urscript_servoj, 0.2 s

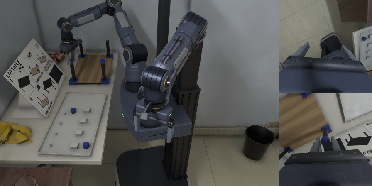R joints 67 38 78 101 -57 82 -122, 423 -346 153, 0 0 -100, 56 83 0, 37. L joints 34 -29 -17 113 -21 80 2, 124 448 268, 0 0 -100, 78 -62 0, 110. Torso joints 504. Base. Camera 303 1082 918, -16 -79 -59, -98 20 0
servoj([1.1726, 0.6592, 1.3617, 1.7581, -1.0010, 1.4258, -2.1311]) # right
rq_move(170) # right
servoj([0.6015, -0.5130, -0.2960, 1.9662, -0.3653, 1.3981, 0.0310]) # left
rq_move(0) # left
set_torso([0.504])
set_base([0.000, 0.000, 0.0000])

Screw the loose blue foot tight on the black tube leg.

servoj([1.1846, 0.7125, 1.4188, 1.7553, -1.0483, 1.4771, -2.5393]) # right
servoj([0.6016, -0.5130, -0.2963, 1.9676, -0.3655, 1.3961, 0.0312]) # left
